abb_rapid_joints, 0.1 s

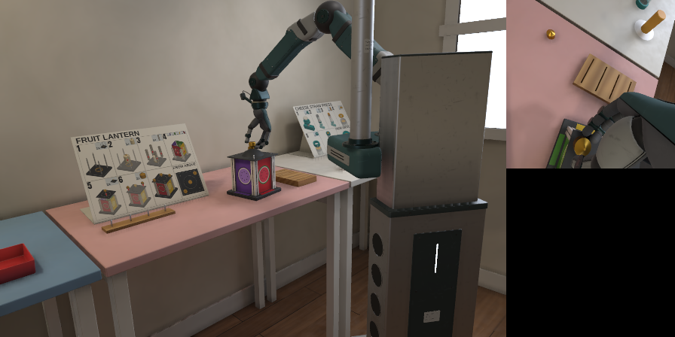R joints -42 36 92 52 114, 463 391 180, -19 57 -80, 24 -76 -60, 29, tips 15 25 124, 21 70 126, 4 69 125. Torso joints 691. Base. Camera -989 574 437, 96 -12 -24, -14 -99 -4
MoveAbsJ [-41.6,36.5,91.6,52.1,113.8], vmax, fine, tool0;
g_MoveTo 28.9;
Set_thumb [14.9,25.4,124.2];
Set_index [20.8,69.8,125.5];
Set_middle [4.4,68.8,125.2];
Set_torso [690.5];
Set_base [0.0,0.0,0.0];

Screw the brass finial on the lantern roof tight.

MoveAbsJ [-40.7,38.7,87.7,53.8,88.4], vmax, fine, tool0;
g_MoveTo 29.1;
Set_thumb [14.8,25.2,124.2];
Set_index [20.6,69.1,125.5];
Set_middle [4.4,68.9,125.1];
